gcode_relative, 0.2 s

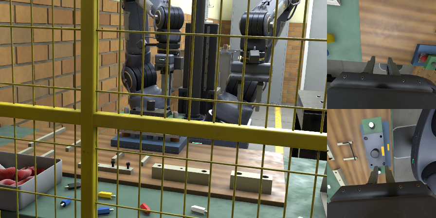R 376 -9 174, 0 0 -100, -100 3 0, 19. L 414 239 165, 0 0 -100, 0 -100 0, 37. Base. Camera 1566 296 376, -95 -25 -20, -26 96 4

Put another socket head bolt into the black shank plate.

T1 G91 G1 X29.3 Y-6.8 Z7.0 A0.1 B-0.1 C14.8 S19.1
